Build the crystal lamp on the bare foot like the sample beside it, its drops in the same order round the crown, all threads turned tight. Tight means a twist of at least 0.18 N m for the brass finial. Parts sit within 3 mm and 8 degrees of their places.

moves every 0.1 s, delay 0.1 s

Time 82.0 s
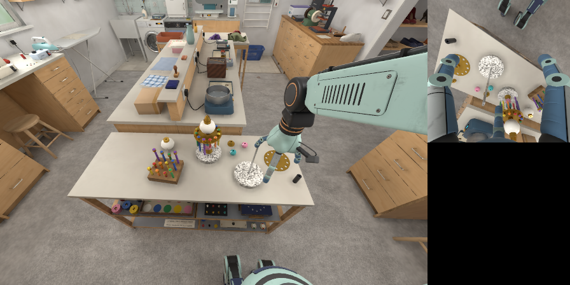C549 R549608322500600500400500500142t500418647i571541647m429541647e551509244

hold
B500501500
B501505500
B503510500
B504515500
B506520500
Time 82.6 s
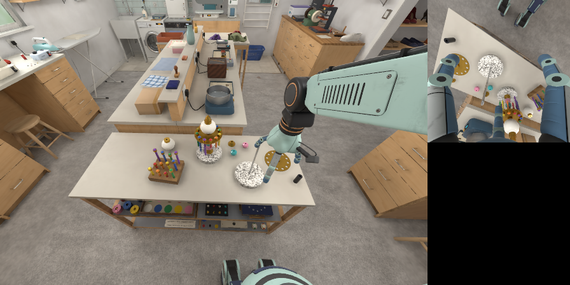C549 R549608322500600500400500500142t500418647i571541647m429541647e550509244

B507524500
B508527500
B508530500
B509533500
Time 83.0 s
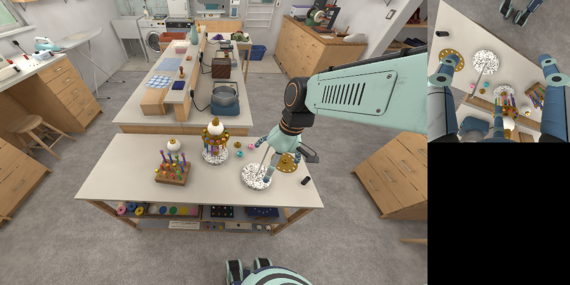C549 R549608322500600500400500500142t500418647i571541647m429541647e551509244

B509535500
B510536500
B510537500
B510537500
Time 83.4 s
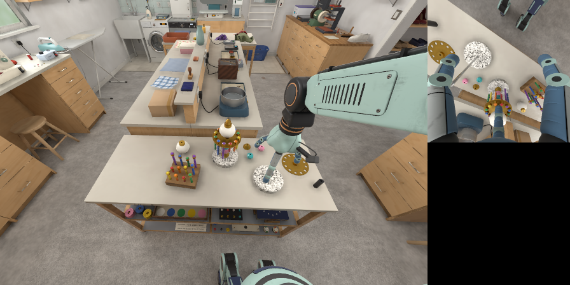C549 R549608322500600500400500500142t500418647i571541647m429541647e551509244

B510536500
B510535500
B509533500
B508530500
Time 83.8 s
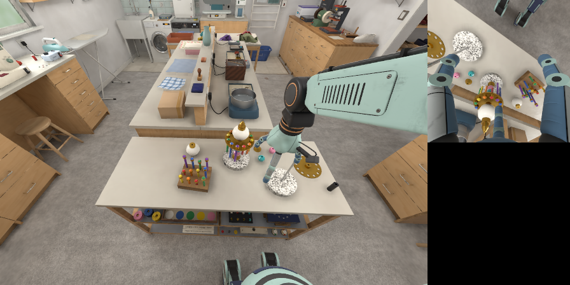C549 R549608322500600500400500500142t500418647i571541647m429541647e551509244

B507527500
B506523500
B505518500
B504514500
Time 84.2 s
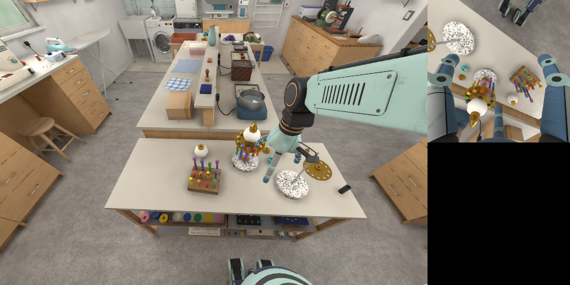C549 R549608322500600500400500500142t500418647i571541647m429541647e551509244

B503510500
hold
hold
hold
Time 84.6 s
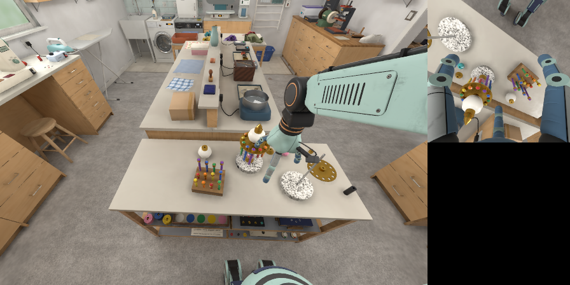C549 R549608322500600500400500500142t500418647i571541647m429541647e552509243

R509500504t500508500i493496500m507496500
R517501509t500512500i490494500m510494500
R528503517t500511500i490495500m510495500
R536506523t500508499i491495499m509495499
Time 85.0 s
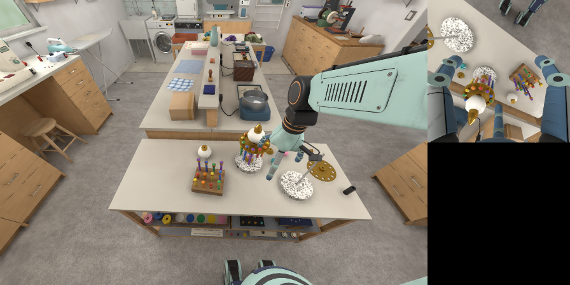C549 R554608325499600500400499500128t500428647i562536647m438536647e552510248

R539509528t500506500i491495500m509495500
R539512531t500505500i491494500m509494500
R536516534t500506500i490494500m510494500
R533519536t500507500i490494500m510494500
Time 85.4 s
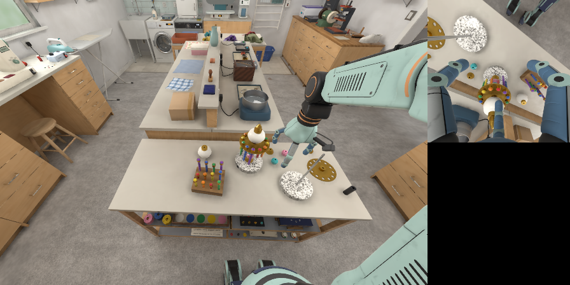C549 R569611336499600499400499500109t500435647i553531647m447531647e554513259

R529523538t500508500i490494500m510494500
R526525540t500508500i490494500m510494500
R521527540t500508500i490494500m510494500
R519529540t500508500i496498500m504498500
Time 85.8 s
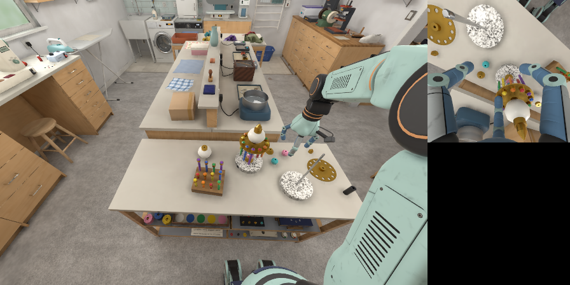C549 R581621352499600499400499500084t500444647i541524647m459524647e561521277

R516530541t500508500i495498500m505498500
R514531541t500511500i496498500m504498500
R513533540t500502500i496497499m504497499
R512534539t500512498i482490495m518490495
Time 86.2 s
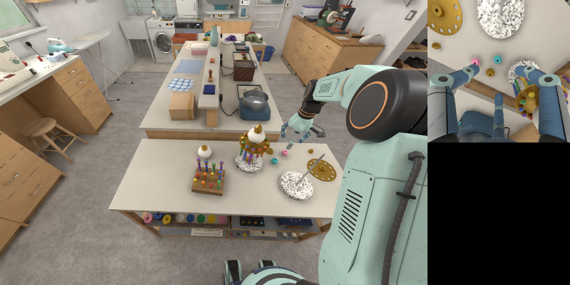C549 R589633370499600499400499500067t500455647i535520647m465520647e567535294

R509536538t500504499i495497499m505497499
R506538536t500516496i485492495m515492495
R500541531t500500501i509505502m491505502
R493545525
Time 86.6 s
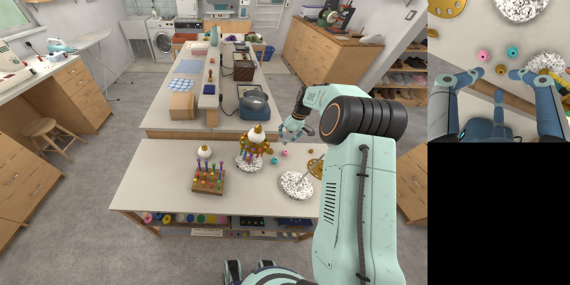C549 R593649386499600499400499500044t500465645i524514644m476514644e571555308

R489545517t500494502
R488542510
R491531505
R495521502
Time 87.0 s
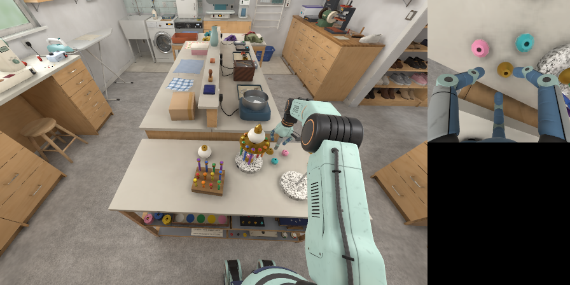C549 R590668393500600499400500500058t500463646i532519646m468519646e571571316

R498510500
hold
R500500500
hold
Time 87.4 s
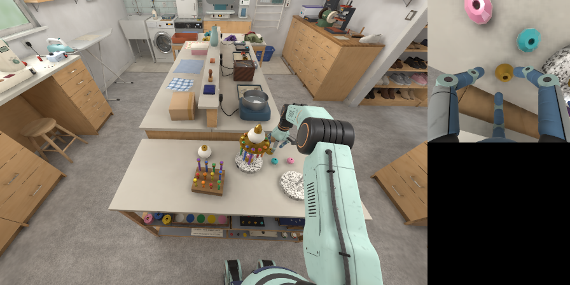C549 R589673394500600500400500500059t500462646i533519646m467519646e571574317

hold
R495504500
R490510500
R490517500
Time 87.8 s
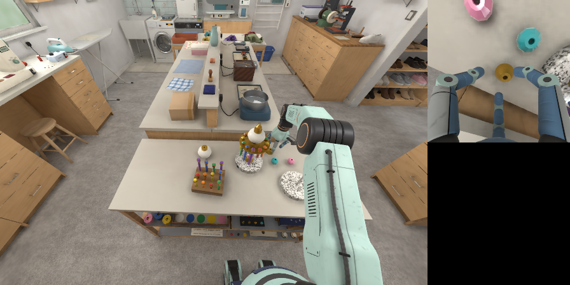C549 R588674394500600500400500500059t500462646i533519646m467519646e570574318

R493521500
R497519500
R499514500
R500508499
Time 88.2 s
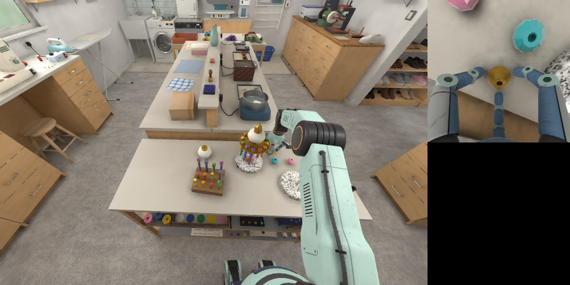C549 R585682394500600500400500500059t500462646i533519646m467519646e569578319

hold
hold
Rt500505500i497498501m504498501
hold
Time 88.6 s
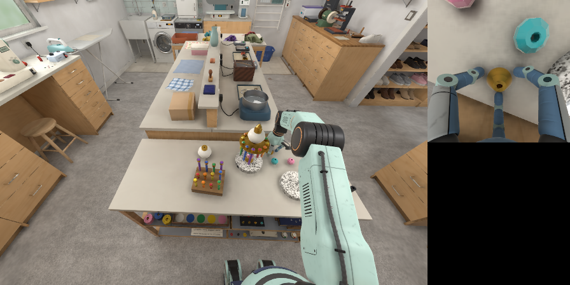C549 R585683394500600500400500500059t500462646i533519646m467519646e569579319

hold
Rt500505500i495498500m505498500
Ri495498500m505497500
Rt500505500i495498500m505497500
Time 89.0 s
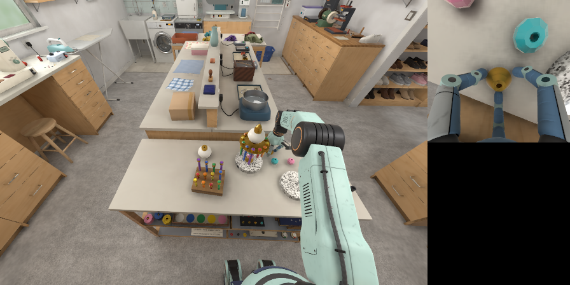C549 R585683394499600500400499500051t500470646i531517647m470517647e569579319

Rt500505500i495498500m505497500
Rt500505500i495497500m505497500
Rt500505500m505497500
Rt500502499i497498499m504498499
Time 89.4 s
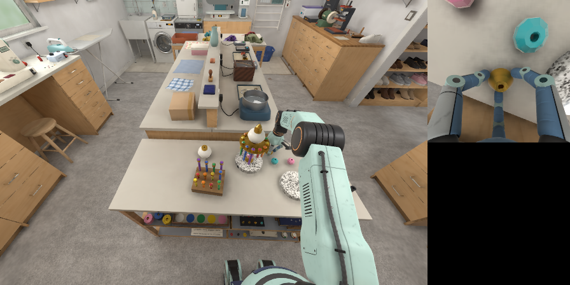C549 R585683394499600500400499500044t500474647i528516647m472516647e569579319

Rt500505498i492495497m509495497
Rt500509496i486492495m515492494
R501502499t500511496i485492495m515491494
R501493499t500510496
R501482499
